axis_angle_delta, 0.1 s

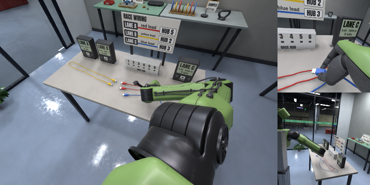R 333 -514 83, 43 -24 -87, -23 -96 15, 3, tips 15 32 123, 16 56 125, 6 45 63, -10 43 56. Base. Head -54 52. Camera 94 -62 675, 36 -50 -78, -81 -58 0

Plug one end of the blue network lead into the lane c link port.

position: 0.0 0.0 0.0; rotation: -0.40 -0.58 0.71 0.1; gripper: 0.0; thumb: 0.4 2.6 -1.1; index: 0.5 -2.6 -1.3; ring: 0.0 -0.1 0.1
base: 0.0 0.0 -5.8
